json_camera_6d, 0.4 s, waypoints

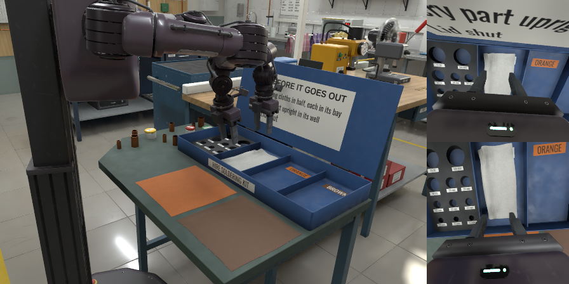R 56 -15 1218, 16 85 50, 61 31 -73, 50. L 189 -49 1313, 4 91 41, 61 30 -73, 50. Base. Camera 562, 3 -93 -37
{"right": {"position": [0.056, -0.015, 1.218], "rotation": [0.777, -0.416, 0.471, 0.609, 0.311, -0.730], "gripper": 0.050}, "left": {"position": [0.189, -0.049, 1.313], "rotation": [0.793, -0.273, 0.544, 0.608, 0.303, -0.734], "gripper": 0.050}, "base": [0.000, 0.000, 0.000]}

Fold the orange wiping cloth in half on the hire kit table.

{"right": {"position": [0.059, -0.024, 1.209], "rotation": [0.778, -0.414, 0.472, 0.609, 0.312, -0.729], "gripper": 0.050}, "left": {"position": [0.193, -0.058, 1.304], "rotation": [0.794, -0.272, 0.543, 0.607, 0.306, -0.734], "gripper": 0.050}, "base": [0.000, 0.000, 0.000]}
